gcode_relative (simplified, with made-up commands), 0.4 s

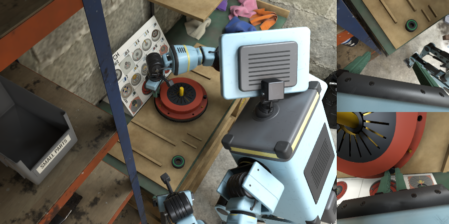R 642 -16 71, 0 0 -100, -17 98 0, 14. L 289 398 154, 33 -35 -88, -72 -70 0, 110. Base. Camera 89 724 1237, 31 -48 -82, -84 -55 0

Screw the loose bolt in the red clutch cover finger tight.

T1 G91 G1 X-0.1 Y-0.9 Z-0.1 A0.1 B0.0 C-7.2 S28.6
